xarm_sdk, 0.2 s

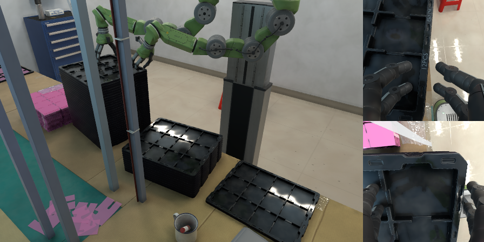R 362 -714 385, 0 0 -100, -99 16 0, 126, tips 18 -74 147, 18 73 147, -18 73 147, -18 -74 147. L 350 -451 396, -4 -57 -82, -100 8 0, 34, tips 18 25 147, 18 -25 147, -18 -25 146, -18 24 146. Camera 1340 605 909, -67 -52 -53, -61 79 -1
right.set_servo_cartesian([362.2, -713.7, 385.3, -179.9, 0.0, -99.2])
right.set_gripper_position(850)
right.move_thumb(18.2, -74.4, 147.2)
right.move_index(18.4, 72.8, 147.4)
right.move_middle(-18.4, 72.9, 147.3)
right.move_ring(-18.4, -73.5, 147.0)
left.set_servo_cartesian([349.9, -450.8, 395.5, -179.9, -34.7, -94.7])
left.set_gripper_position(231)
left.move_thumb(18.5, 25.1, 146.7)
left.move_index(18.4, -25.3, 146.7)
left.move_middle(-18.4, -25.1, 146.2)
left.move_ring(-18.4, 23.9, 146.4)

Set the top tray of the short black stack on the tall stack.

right.set_servo_cartesian([362.5, -713.9, 387.0, -179.9, 0.0, -99.2])
right.move_thumb(18.2, -74.7, 147.2)
right.move_index(18.4, 73.4, 146.5)
right.move_middle(-18.4, 73.9, 146.3)
right.move_ring(-18.4, -74.1, 146.8)
left.set_servo_cartesian([350.1, -450.9, 395.6, -180.0, -34.7, -94.7])
left.set_gripper_position(226)
left.move_thumb(18.5, 24.8, 146.6)
left.move_index(18.4, -24.2, 146.7)
left.move_middle(-18.4, -29.6, 147.0)
left.move_ring(-18.4, 24.7, 147.1)
